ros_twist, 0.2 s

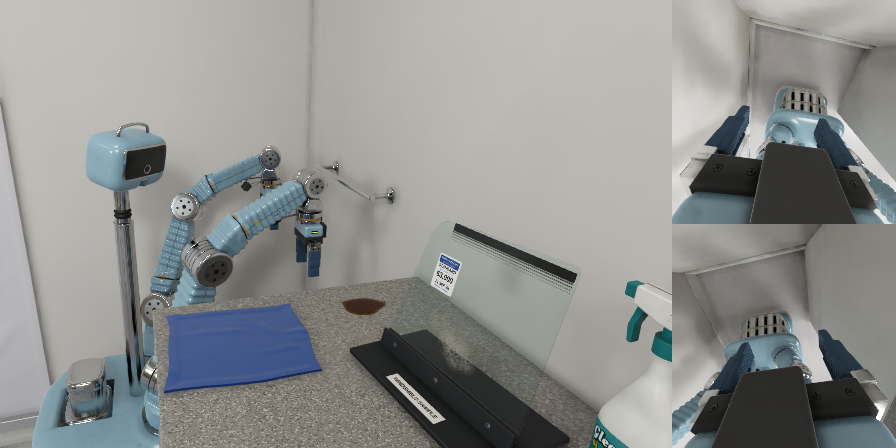R 424 -203 887, 0 0 -100, 0 -100 0, 94. L 424 203 886, 0 0 -100, 0 -100 0, 94. Camera 31 -1350 1382, 36 88 -30, 93 -37 4

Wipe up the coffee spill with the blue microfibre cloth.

right_twist: {linear: {x: 0.002, y: 0.001, z: 0.096}, angular: {x: 0.00, y: 0.00, z: 0.00}}
right_gripper: {position: 0.094}
left_twist: {linear: {x: 0.002, y: -0.002, z: 0.095}, angular: {x: 0.00, y: 0.00, z: 0.00}}
left_gripper: {position: 0.094}
